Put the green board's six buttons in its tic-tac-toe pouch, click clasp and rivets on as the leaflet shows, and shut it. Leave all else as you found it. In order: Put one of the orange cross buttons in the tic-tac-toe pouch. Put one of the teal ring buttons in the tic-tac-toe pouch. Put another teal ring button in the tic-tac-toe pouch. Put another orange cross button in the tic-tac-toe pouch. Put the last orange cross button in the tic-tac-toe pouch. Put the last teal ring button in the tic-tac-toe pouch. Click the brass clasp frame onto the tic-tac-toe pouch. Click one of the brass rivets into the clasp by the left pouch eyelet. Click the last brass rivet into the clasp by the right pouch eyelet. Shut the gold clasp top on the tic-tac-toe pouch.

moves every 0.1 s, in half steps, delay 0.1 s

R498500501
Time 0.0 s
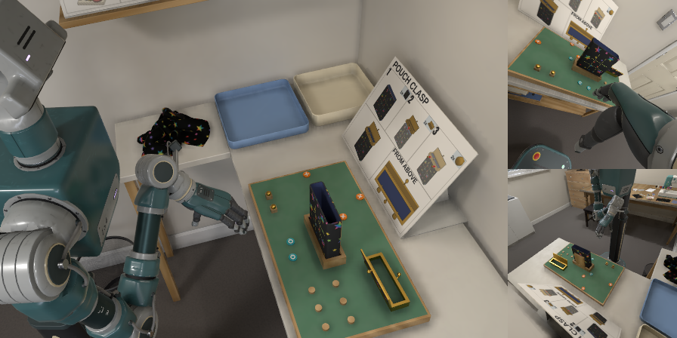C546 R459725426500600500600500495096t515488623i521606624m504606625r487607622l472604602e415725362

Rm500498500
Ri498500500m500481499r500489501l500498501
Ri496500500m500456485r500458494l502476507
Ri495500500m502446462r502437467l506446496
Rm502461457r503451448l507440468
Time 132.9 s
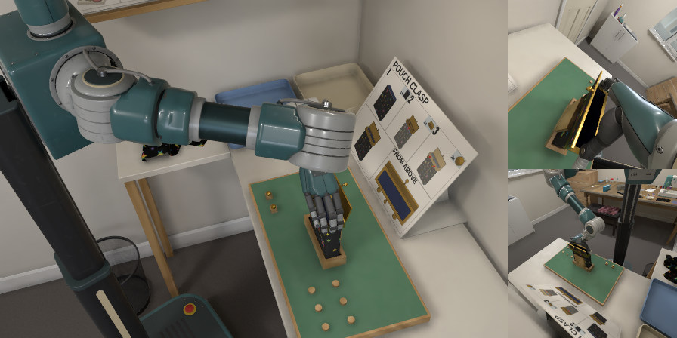C546 R521722431500600500523500403096t515464606i521625610m504627610r487624611l471619590e512628389

R497486499
R500476500
R498466501i500503498m500502498r500505495l499504495
R496458500i500504498m500503498r500507494l498506493
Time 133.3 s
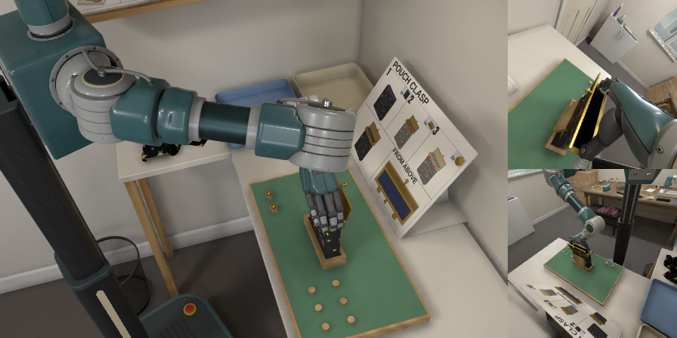C546 R521719431500600500523500403096t515464606i521625610m504627610r487624611l471619590e512627388

R488452502500504500500i500504498r500506495
R471454510500510500500
R453462515500514500500i500501499
R436474520497520499500
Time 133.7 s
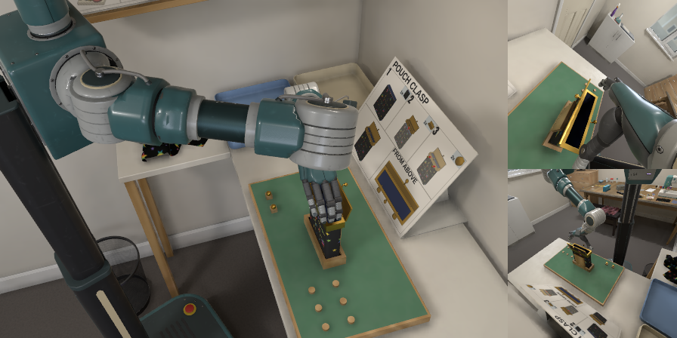C546 R519710432500600501520501402096t515464606i521629608m504630608r487631605l469625584e513623386

R422480525500526500500e503504530
R415486528500528500500
R416488527500530500500
R424496529500530500500
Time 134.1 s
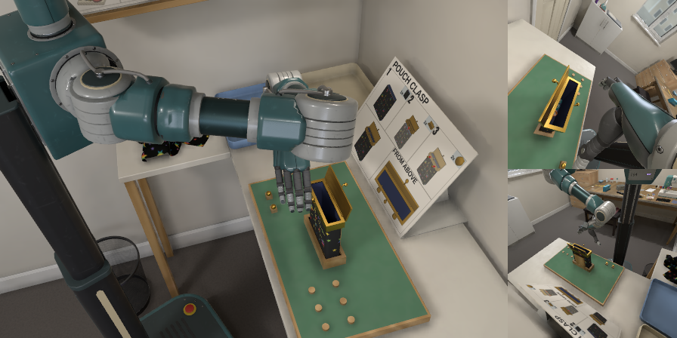C546 R505706436500600500504500400096t515464606i521630607m504630608r487631605l469625584e513624391

R435506535501532502500
R449518545501534502500
R464526555499534503500
R475532562500536500500
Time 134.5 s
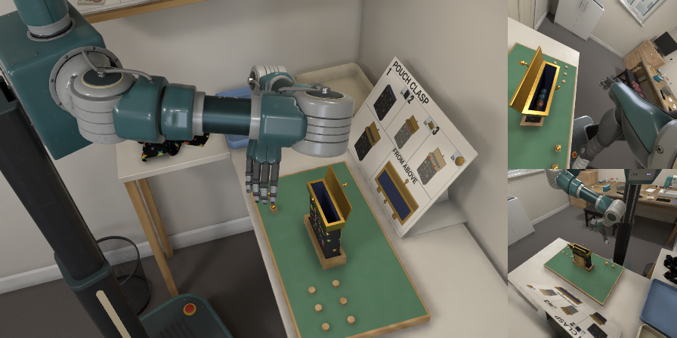C546 R492707443500600500481500402096t515464606i521630607m504630608r487631605l469625584e513628399

R480538562500536500500
R486546552500530500500
R490554540503524501500
R498562524502518499500
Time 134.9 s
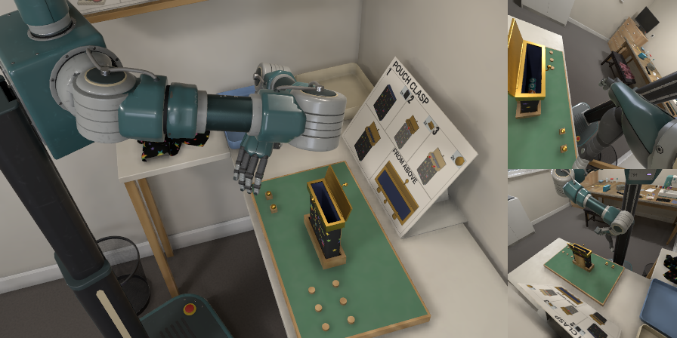C546 R488715455500600499458499409096t515464606i521630607m504630608r487631605l469625584e511636409

R502566512502512499500
R506564506502508499500
R505558502
R505548502500502500500
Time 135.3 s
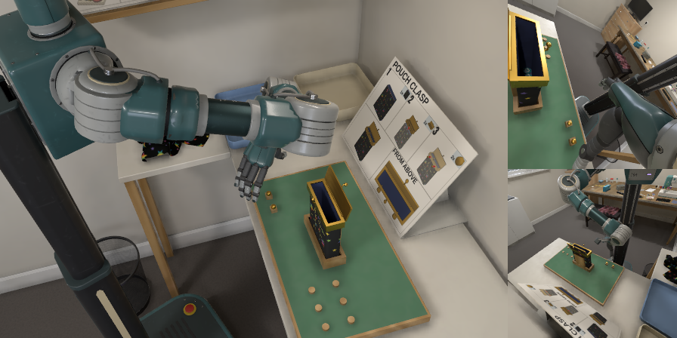C546 R489728459500600500449500414096t515464606i521630607m504630608r487631605l469625584e509643413

R503538501500502500500
R499526503
R497516502
R497506502
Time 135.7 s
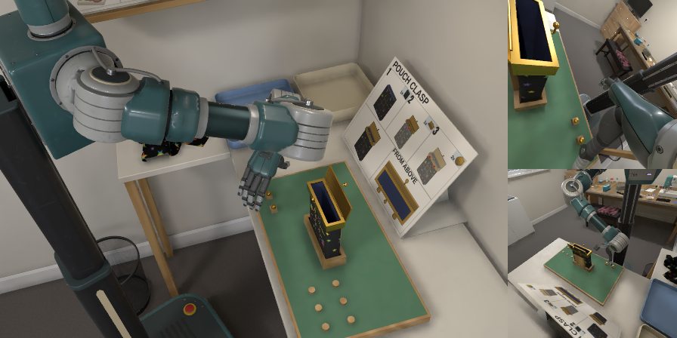C546 R490736459500600500448500415096t515464606i521630607m504630608r487631605l469625584e507647414

R498502501
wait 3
Rt500500501i500499501
Rt500505505i501494506m500497503r500492504l500499501
Rt503512510i502486512m501490509r500454510l501483515
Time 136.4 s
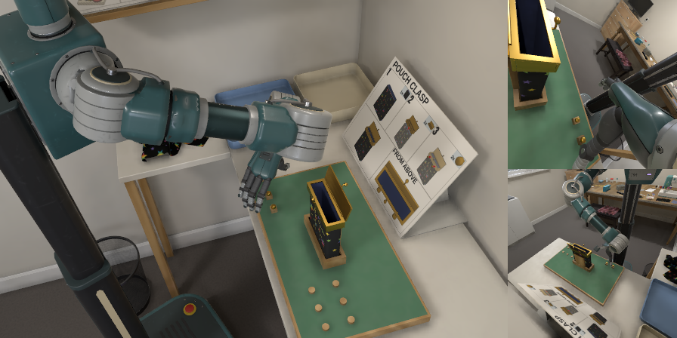C546 R490737459500600500448500414096t515464606i521630607m504630608r487631605l469625584e507648415

Rt503518513i502480514m502483513r501420488l506440518
Rt501518512i501486510m502481513r502426464l509420491
Rt500512507i500489506m501486508r504460457l507439459
Rt499506503r502489475l504475461
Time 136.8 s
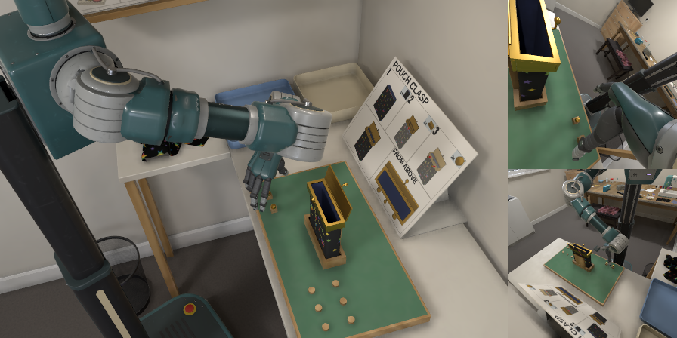C546 R490737459500600500448500414096t517481620i524612622m506614622r488551595l475563601e507648415

Rt498502501l500498482
Rr500500494l501500495
Rt499506501i500492501m500494500r500500496l501500497
R497504499t500511501i500486501m500489500
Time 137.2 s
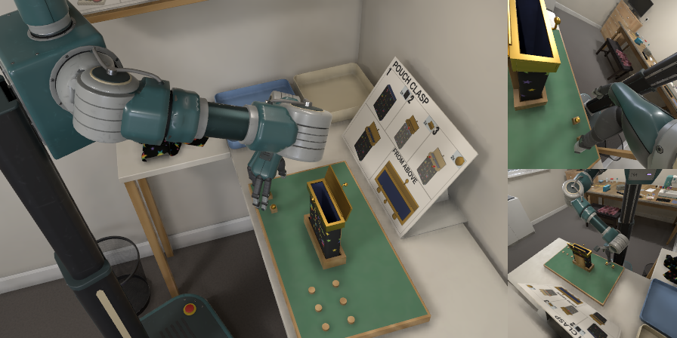C546 R490737459500600500448500414096t515487623i523606624m506607625r490540569l478539562e507648415

R496506500t500515501i501487500m500488500
R497510502i501489500m500488500
R497510502i500488500m500488500
R497512502i500487500m500488500
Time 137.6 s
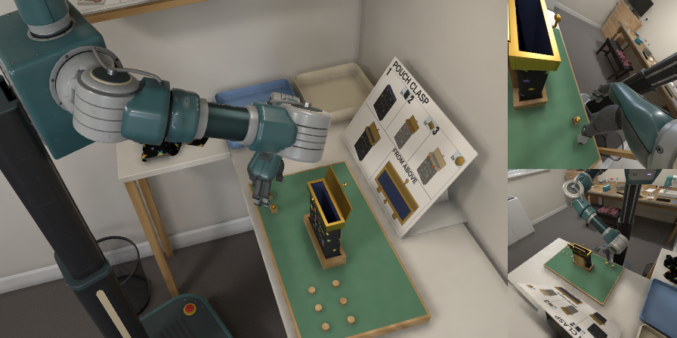C546 R490738459500600500448500415074t515502626i524589625m506593625r490540566l479539560e506649415

R496514500t500502498i500488500m500488500
R496514500t500508500i500488500m500488500
R497514499t500512500i500489500m500488500
R497514499t500512500i500495500m500490500
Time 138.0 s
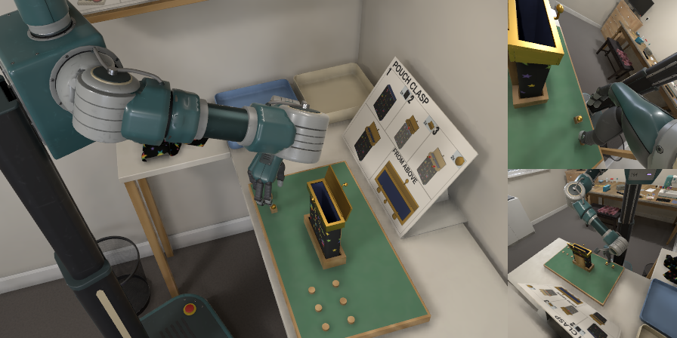C546 R490741460500600500448500414053t515507624i524573625m506577625r490540566l479539560e505650416

R497514499t500511500i500497500m500495500
R497514502t500511500m500497500
R497514502t500501500i500497500
R497512502t500504499i499496499m500495499r500501498l500501499
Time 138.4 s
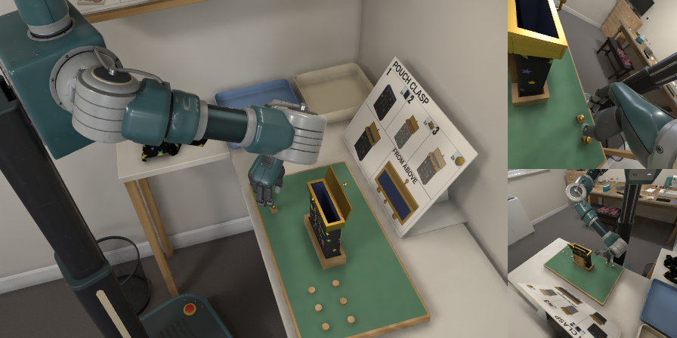C546 R490744460500600500448500415030t515522625i524567625m506568625r490540566l479539560e504652417

R497512499t500504500i499500500m500499500r500501500l500501500
R497512499t500505500i500499500m500499500
R497512499t500501500i501502500m500502500r500500501l500500501
R498512501t500501500m500501500
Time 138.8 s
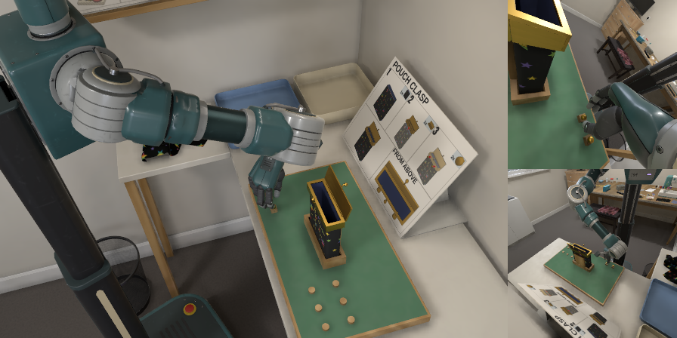C546 R490747460500600500448500414024t515526624i523565625m506565625r490541566l479540559e503653418

R498514501
R498514501
R497512502
R497510502
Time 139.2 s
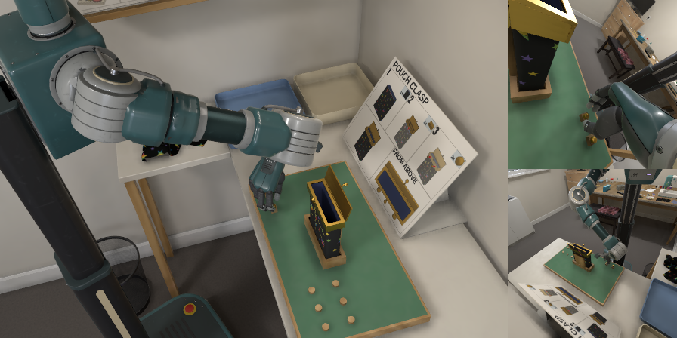C546 R490750460500600500448500414024t516527624i524566625m506566625r490541566l479539560e502655419

R497508502
R498506501
R498504501
hold
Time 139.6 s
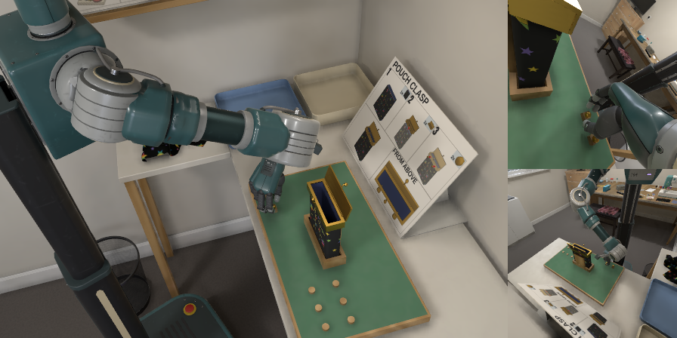C546 R490752460500600500448500414024t516527624i524566625m506566625r490541566l479539560e502656419

hold
hold
R497498499500494500500
R497500499500486500500
R497500499500478500500
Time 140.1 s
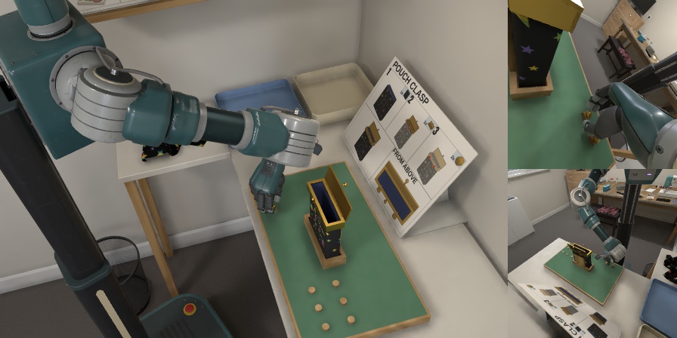C546 R490752460500600500449500414024t516527624i524566625m506566625r490541566l479539560e501656420

R498500501500472500500
R498500501500468500500
R496502500499468498500
R496500500499470498500
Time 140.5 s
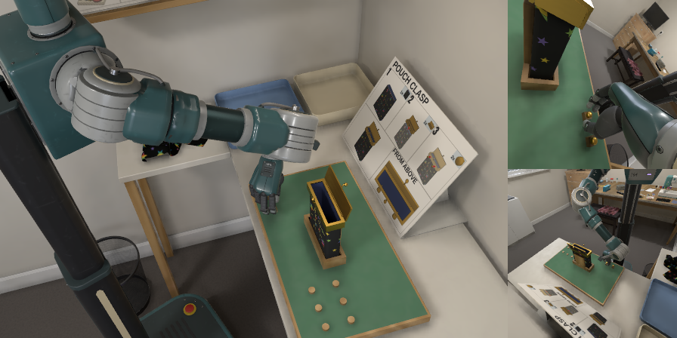C546 R490752460499600500466500406024t516527624i524566625m506566625r490541566l479539560e501655422

R496500500500476500500
R497500499500482500500
R497500499500488500500
hold
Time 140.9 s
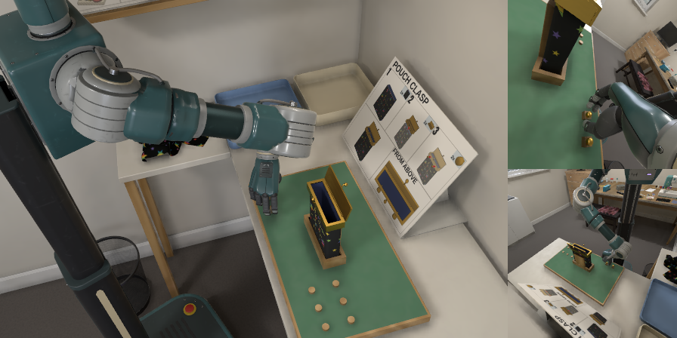C546 R490753460500600500483500401024t516527624i524566625m506566625r490541566l479539560e501655424

hold
hold
Rt499505500i500496500m500496500
hold
R498498501t500505500i500496500m500496500
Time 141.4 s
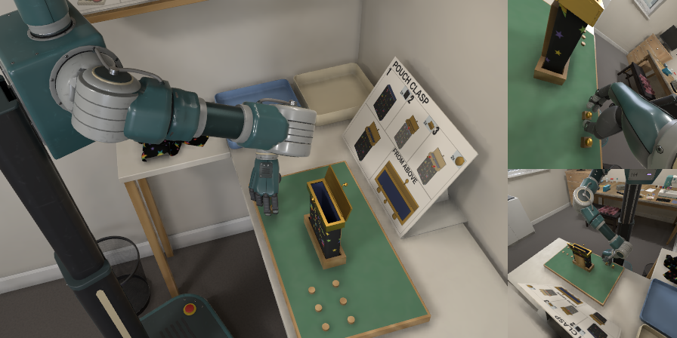C546 R490753460500600500485500401022t515528624i524565625m506565625r490541566l479539560e501655424

Rt500504500i500496500m500496500
Rt500504500i500496500m500496500
Rt500504500i500496500m500495500
R498500501t500504500i500496500m500495500
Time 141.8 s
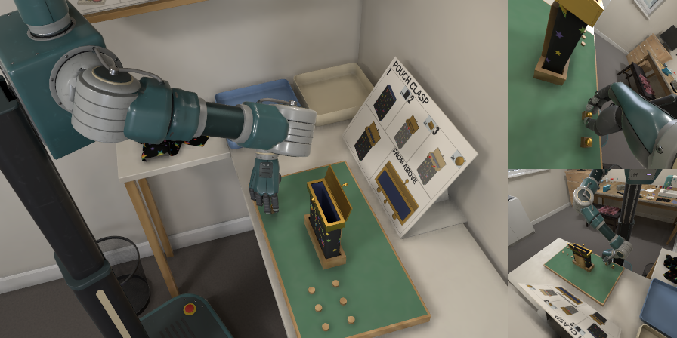C546 R490753460500600500485500401011t515534624i524560625m506561626r490541566l479539560e501655424

Ri500496500m500494499
Rt500499500i499500500m500493499
Rm500493499
Rt500502500i499499500m500495499
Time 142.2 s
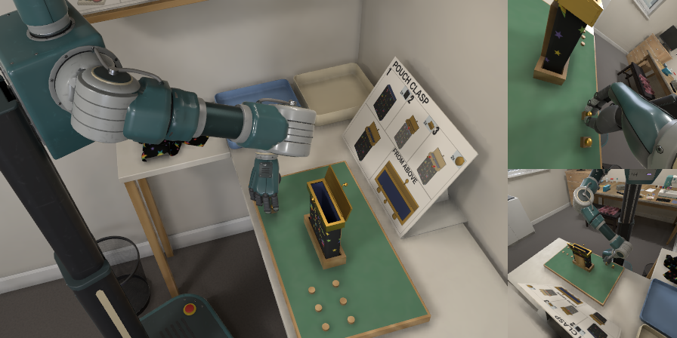C546 R490753460499600500485500401007t515535625i524557626m506558627r490541566l479539560e501655424

Rt501508498i500496499m500497497r500500499l500500499
Rt501512496i499494498m500495496r500500497l500500497
Rt501513496i499493498m500493496l501500497
Rt501511497r500500497
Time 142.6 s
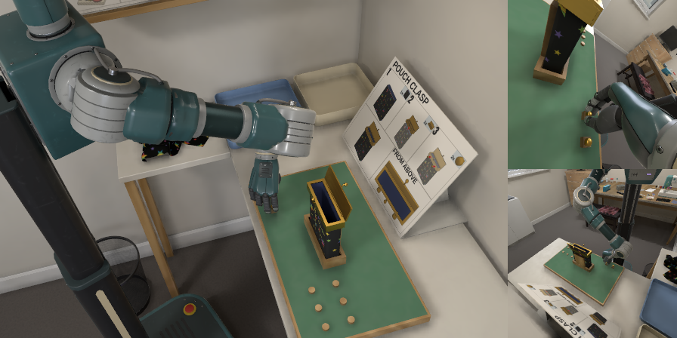C546 R490753460499600500485500401005t515537624i524557626m506558626r490541565l478539559e501655424

Rt501510497r500500497l501501498
Rr500500497l500500498
hold
Rr500500497l500500498
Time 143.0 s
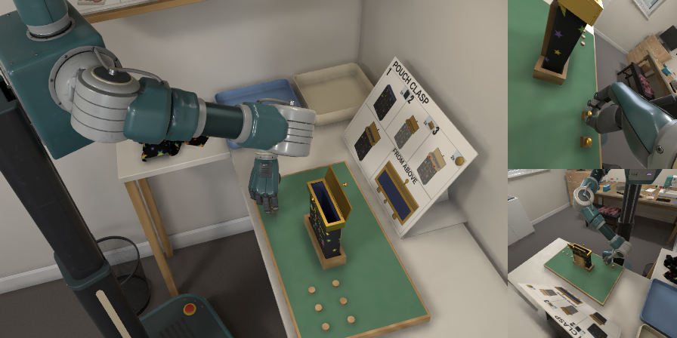C546 R489753460499600500485500401004t515538624i524557626m506558626r490540561l479540555e501655424

hold
R501496502
R501492502r500501498l500501498
R503488501
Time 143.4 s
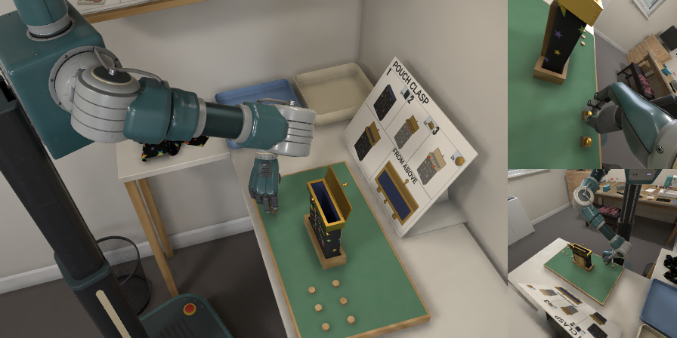C546 R489752460499600500485500401004t515538624i524557626m506557626r490540559l479540553e501655424

R503486501e506486503
R498484501t502508498m499495498r499501499l500501499
R496482500t502507498i499495498m499496498
R497478499r499502499
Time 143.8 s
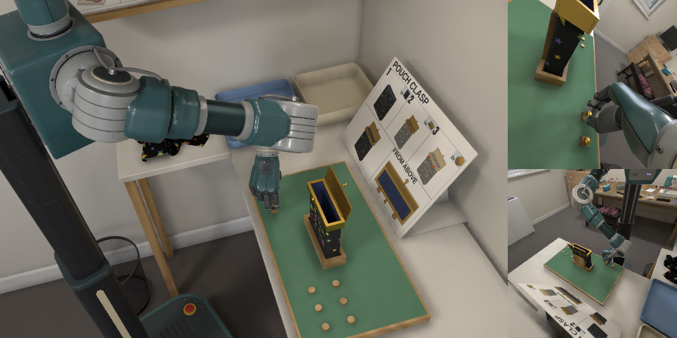C546 R490750460500600500485500401004t515537625i524557626m506556626r490542557l478542551e502652424

R497478499m500497499r500501500
R496476500
R496476500
R498476501
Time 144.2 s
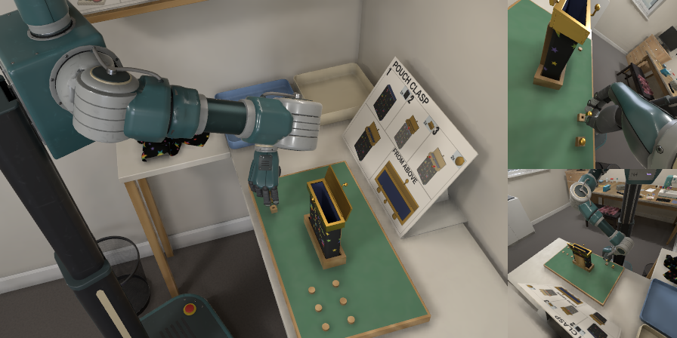C546 R490745460500600500485500401004t515537625i525557626m506556626r490543557l478542551e504650423

R497480499
R497488499
hold
hold
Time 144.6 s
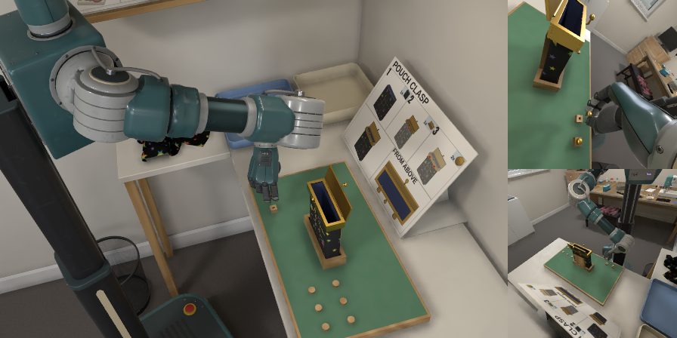C546 R490742460500600500485500401004t515537625i525557626m506556626r490543557l478542551e505648422

R497496499500502500500
R496492497503504501500
R495488496505506502500
R494484494509510504500
R495478491512514505500
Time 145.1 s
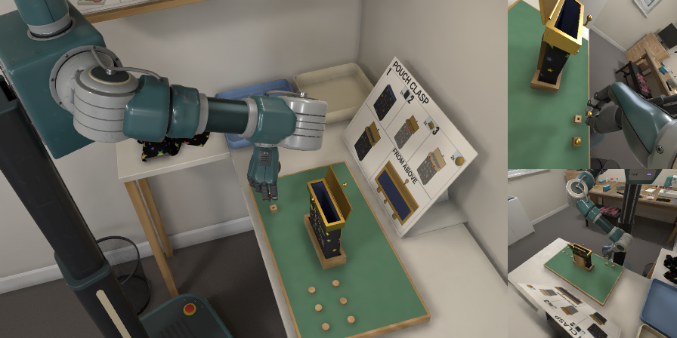C546 R490741459499600502482502402004t515537625i525557626m506556626r490543557l478542551e506647420

R495474491513518507500
R494468490517520509500
R492466486519522510500
R493464483522524511500
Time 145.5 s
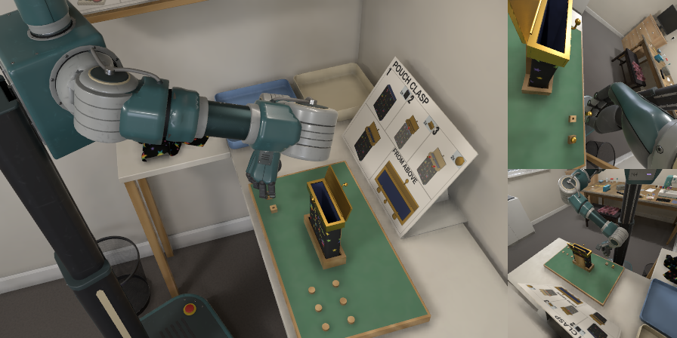C546 R489735458495599513469511406004t515537625i525557626m506556626r490543557l478542551e509644411

R492466482523526512500
R493466483523528512500
R492468486523528512500
R492470486525526511500i498494498m500498499
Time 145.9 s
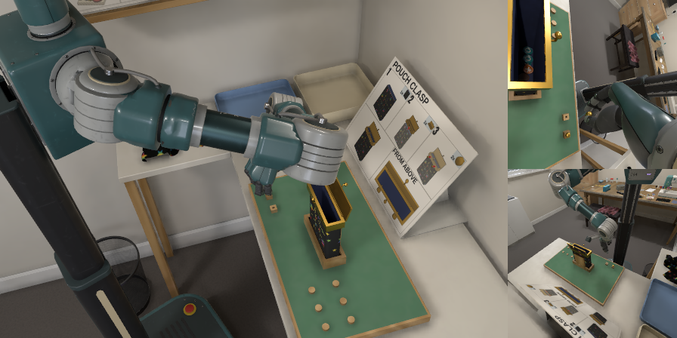C546 R488728455491595530451522416004t515537625i525557626m506555626r490543557l478542551e510640394

R494472485525526511500
R496476484525526511500
R496478484525526511500
R494482485526524510500
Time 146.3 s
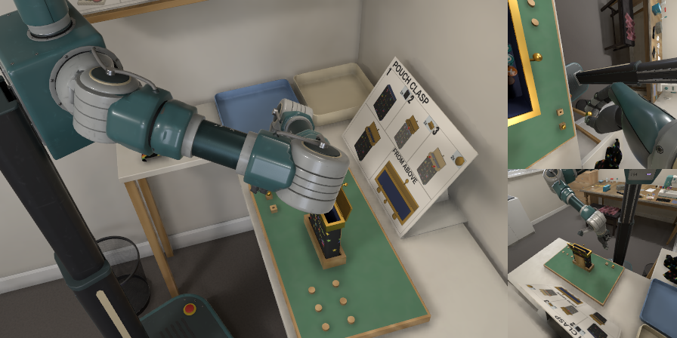C546 R487722452491587548435531431004t515537625i524557626m506556626r490543557l478542551e508638378

R492484486526524510500
R495486487526526510500
R496486489526526509500
R496488489526524509500
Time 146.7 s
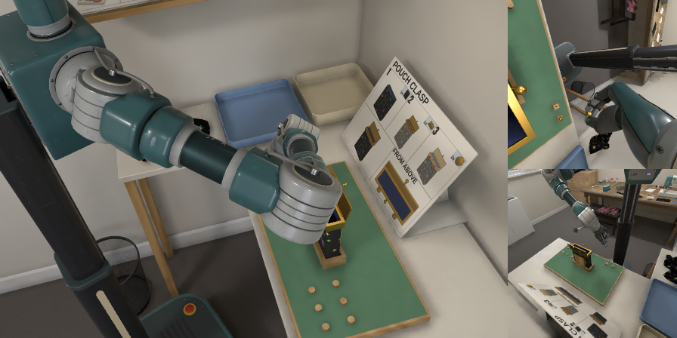C546 R487719450496577564422537450004t515537625i524557626m506556626r490543557l478542551e503636364

R497492490526524509500
R497494490528524509500
R494496490528526509500
R496496489527526508500t500508497
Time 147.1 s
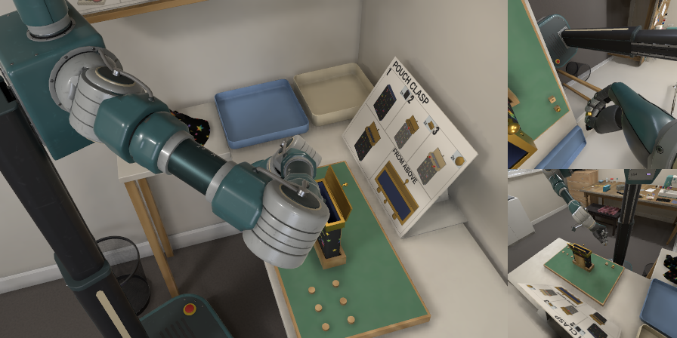C546 R487717449504563577412539472004t515537625i524557626m506556626r490543557l478542551e497634353

R496498489527526508500t500509497i498493497
R498500492526524506500t501508497
R498502492526524506500i499494498
R501502493526526506500t502508498
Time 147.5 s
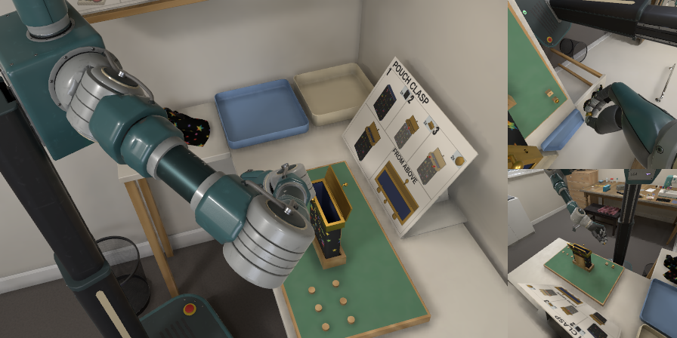C546 R487716447516549586408538495004t514537624i524556625m506556626r490543557l478542551e491632345

R500504491526526506500
R501506493526526506500
R501508493528526505500
R502508495528526505500
